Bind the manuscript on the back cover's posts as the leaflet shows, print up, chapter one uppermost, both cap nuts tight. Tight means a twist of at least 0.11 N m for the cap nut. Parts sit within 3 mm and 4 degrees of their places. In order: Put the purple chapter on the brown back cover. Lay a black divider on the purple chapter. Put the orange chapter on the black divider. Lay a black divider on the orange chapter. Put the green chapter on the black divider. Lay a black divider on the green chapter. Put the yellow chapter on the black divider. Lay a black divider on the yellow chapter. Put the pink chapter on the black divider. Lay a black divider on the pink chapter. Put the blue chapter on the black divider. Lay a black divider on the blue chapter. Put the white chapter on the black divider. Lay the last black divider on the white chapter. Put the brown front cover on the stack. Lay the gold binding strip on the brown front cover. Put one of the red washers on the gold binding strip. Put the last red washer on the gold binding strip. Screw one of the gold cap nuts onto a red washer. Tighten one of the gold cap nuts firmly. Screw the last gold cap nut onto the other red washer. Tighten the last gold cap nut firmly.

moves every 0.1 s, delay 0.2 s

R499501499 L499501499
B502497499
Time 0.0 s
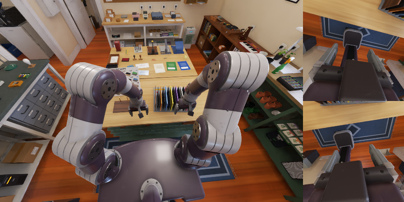C555 R554651335500600499599500513094e548537298 L479655334500600500599500512094e465543296 E493555

B507490497
R501501500 B514481493
B521472490
B526464487
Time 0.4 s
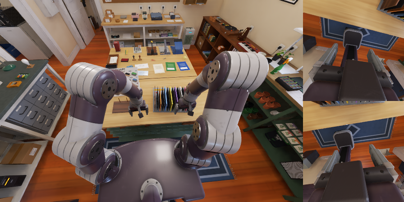C555 R555651336501600499599500513094e549537299 L479655335500600500599500512094e466543296 E493555

L504502503 B531456484
B534452483
B536449482
B537448482
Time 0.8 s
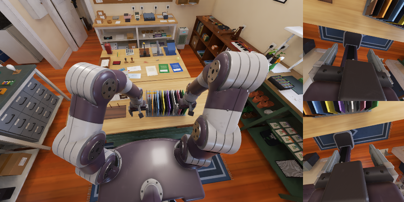C555 R555651335500600499599500513094e550537299 L479655335500600500599500512094e466543296 E493555

B536449482
B534452483
B531457485
B527464487
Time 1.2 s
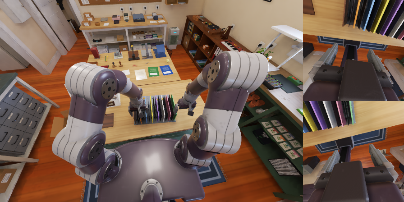C555 R554652335500600499599500513094e548537298 L479655334500600500599500512094e465543295 E493555

B521472490
B514481493
B507490496
hold
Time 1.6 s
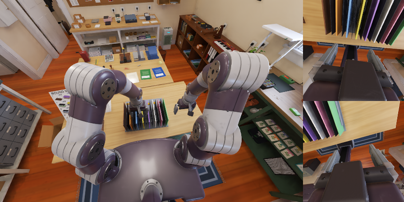C555 R553652334500600499599500513094e546537295 L478655333499600500599501512094e462543293 E493555

hold
hold
hold
hold
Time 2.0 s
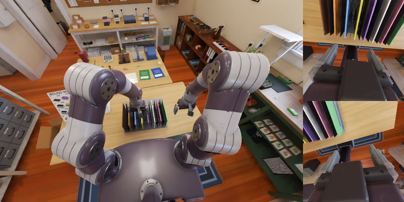C555 R554651335500600499599500513094e549537298 L479655334500600500599500512094e465543296 E493555

hold
hold
hold
hold
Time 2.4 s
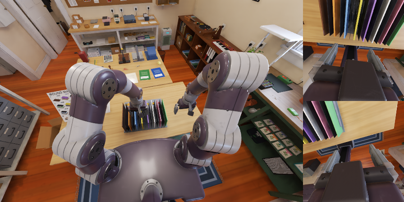C555 R554652335500600499599500513094e548537298 L479655334500600500599500512094e465543295 E493555

hold
E510500
E535498
E568497
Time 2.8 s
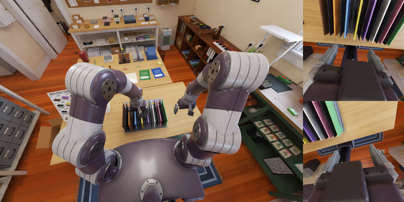C555 R555651335500600499599500513094e549537298 L479655334500600500599500511094e465543296 E493555

E597496
E613495
E611495
E592496
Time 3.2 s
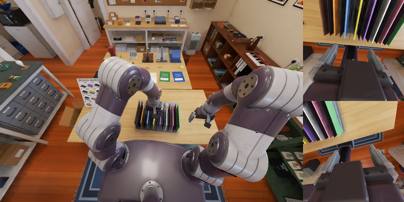C554 R582652314500600499599500483094e565537281 L510655336500600500598500482094e485543303 E510555

E559498
hold
hold
hold
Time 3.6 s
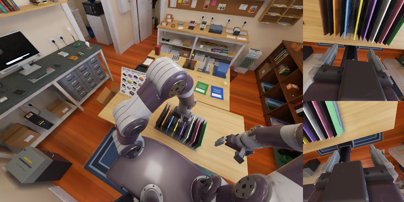C554 R606652279499600499585500448094e578537254 L547656326500600500585500447094e512544304 E532554

hold
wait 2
R505500495500503500500 L505508493501505498460
R512499489500507500500 L513516487503512494460
R519498481500511500500 L524521483506520489460
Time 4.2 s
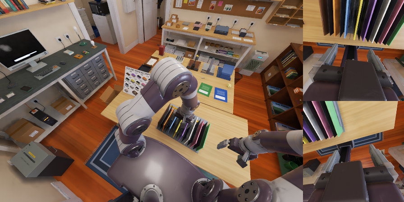C553 R607652277499600499584500446094e579537252 L549656325500600500584500445094e513544304 E533554

R524498475500514499500 L534523481509527485476
R525499472500515499500 L538522478511530482500
R523499470500515499500 L536520478511526482500
R519499470500515499500 L524515488508507485500
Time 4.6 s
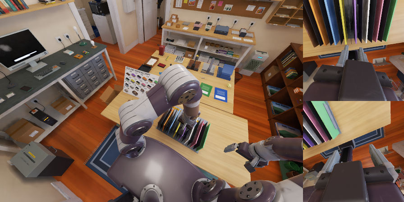C554 R614651271499600500577501436094e582537248 L557663319511599505569496428031e520548301 E533554

R517500471499514499500 L512510500505487489500
R516500469499514500500 L501508512505475492500
R515501467499514500500 L493507520506471494500
R512503470499512499500 L486508520507473497500
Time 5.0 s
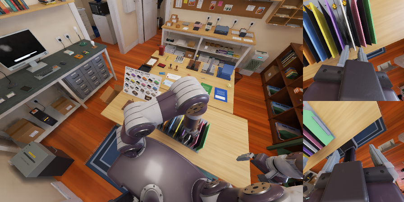C553 R623650258499600501560501420094e586538243 L570670313535593514550494414030e527554297 E533554

R509503476499510499500 L482509516507478499500
R504503485499506499500 L485508511506486500500
R501504492499503499500 L490508506504494501500
hold
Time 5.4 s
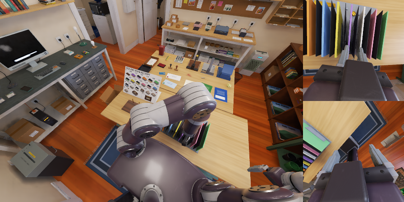C553 R630651245499600501542501409094e589539238 L566674321530588537581497442030e532558295 E533554

R499502499
hold
hold
hold
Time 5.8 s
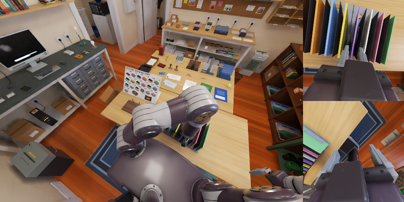C553 R631652242500600500540500408094e590539237 L564676323527587542584500446030e534559295 E533554

L498502500
hold
R497501500
hold
hold
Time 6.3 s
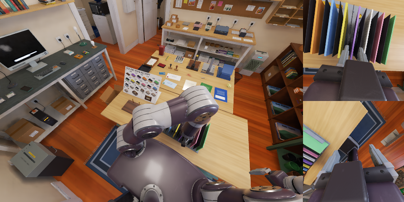C553 R631652242500600500540500408094e590539237 L564676323527587542584500446030e534560295 E533554

hold
L509516515500500500487
L520532530
L521536533
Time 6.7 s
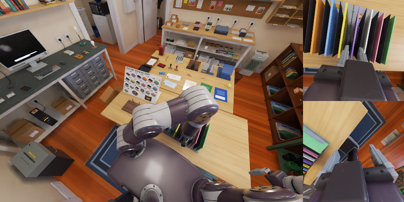C553 R631652242500600500540500408094e590539237 L565676324527587542584500446030e534560295 E533554

L518531528
L510520516501501499500
L503510506501501499483
hold
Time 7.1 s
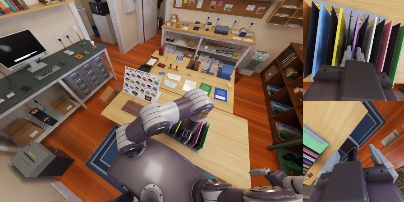C554 R631652242500600500540500408094e590539237 L573691336526587542585500447017e541574304 E533554

hold
hold
hold
hold
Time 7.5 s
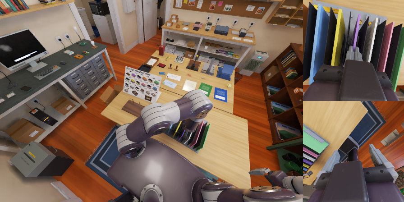C553 R631652242500600500540500408094e590539237 L574692337527587542584500446006e543576306 E533554

hold
L499488500
L499472500
L499454500
L499440500
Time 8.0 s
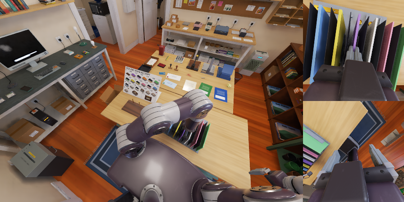C553 R631652242500600500540500408094e590539237 L574690337527587542584500446006e542574306 E533554

L498434500
L499435502501499499500
L503441515503498495500
L503448530506497492500
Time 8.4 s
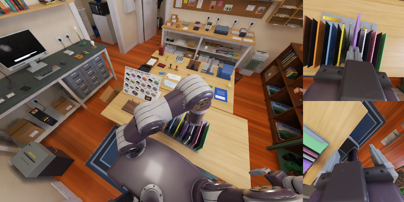C553 R631652242500600500540500408094e590539237 L574665337527587542584500446006e530554302 E533554

L493459546510496495500
L479473555513496500500
L469481558515498504500
L464484558517500508500
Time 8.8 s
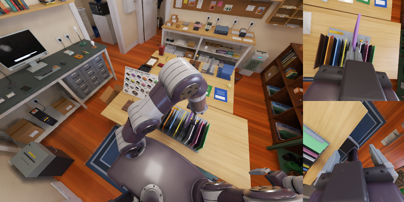C553 R631652242500600500540500408094e590539237 L574642350532580550586498449006e517542302 E533554

L460486556518503511500
L457487554519505513500
L453487552520506515500
L451489549519507517500
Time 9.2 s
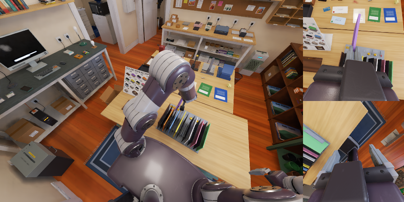C554 R631652242500600500540500408094e590539237 L559634375524569568584520450006e512541309 E533554

L449491545519509519500
L447493542520512521500
L449499535519516521500
L451505528518520521500
